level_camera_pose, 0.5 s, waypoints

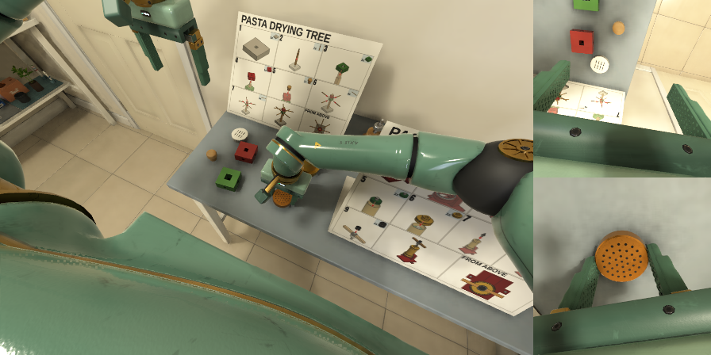R 45 528 252, 0 100 0, -89 0 45, 55. L -178 257 407, 0 100 0, -91 0 42, 110. Base. Camera 549, 0 86 51, 100 0 0
R511632313500600500411500545055 L455564352500600500409500542110 B500500500

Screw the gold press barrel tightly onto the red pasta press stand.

R514618312500600500411500545045 L466569350500600500407500536080
